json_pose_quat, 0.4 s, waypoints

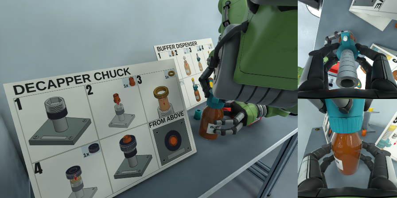R 373 -186 64, 45 87 -20, 89 -46 0, 61, tips 19 -39 147, 18 38 146, -18 38 146, -18 -39 145. L 375 -185 162, 0 -1 -100, 93 38 0, 35, tips 18 26 146, 18 -26 146, -18 -23 145, -18 23 146. Base. Camera 95 292 402, 71 -52 -46, -58 -82 3
{"right": {"position": [0.373, -0.186, 0.064], "rotation": [0.330, -0.662, -0.403, -0.539], "gripper": 0.061, "thumb": [0.019, -0.039, 0.147], "index": [0.018, 0.038, 0.146], "middle": [-0.018, 0.038, 0.146], "ring": [-0.018, -0.039, 0.145]}, "left": {"position": [0.375, -0.185, 0.162], "rotation": [0.003, 0.558, 0.830, -0.004], "gripper": 0.035, "thumb": [0.018, 0.026, 0.146], "index": [0.018, -0.026, 0.146], "middle": [-0.018, -0.023, 0.145], "ring": [-0.018, 0.023, 0.146]}, "base": [0.000, 0.000, 0.000]}

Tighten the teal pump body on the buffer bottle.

{"right": {"position": [0.374, -0.187, 0.064], "gripper": 0.047, "thumb": [0.019, -0.014, 0.142], "index": [0.017, 0.000, 0.134], "middle": [-0.019, 0.000, 0.134], "ring": [-0.019, -0.001, 0.133]}, "left": {"position": [0.374, -0.183, 0.159], "rotation": [0.002, 0.587, 0.810, 0.000], "gripper": 0.020, "thumb": [0.017, 0.003, 0.138], "index": [0.020, 0.009, 0.130], "middle": [-0.016, 0.009, 0.131], "ring": [-0.016, -0.010, 0.130]}}
